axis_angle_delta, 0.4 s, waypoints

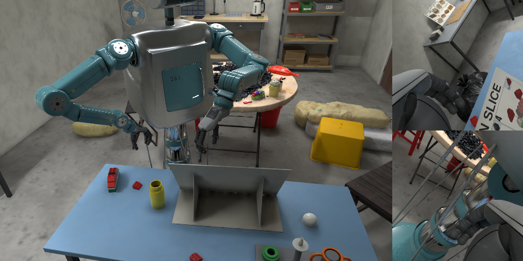R 19 -201 115, 0 0 -100, -25 97 0, 47, tips 15 15 125, 24 78 126, 7 78 125. L 479 -133 336, -1 0 -100, -25 97 0, 48, tips 15 -15 124, 24 -78 126, 6 -78 125. Base. Camera 1100 -588 859, -72 47 -52, 56 82 -3

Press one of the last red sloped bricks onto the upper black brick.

right position: 8.2 -1.6 -0.8; rotation: -0.01 0.04 1.00 11.1; gripper: 4.6; thumb: 0.0 0.0 0.0; index: 0.0 0.0 -0.1; middle: 0.0 0.0 0.0
left position: 0.0 0.1 0.1; rotation: 0.11 0.97 -0.20 0.4; gripper: 4.8; index: 0.0 0.0 0.0; middle: 0.0 0.1 0.0
base: 0.0 0.0 0.0
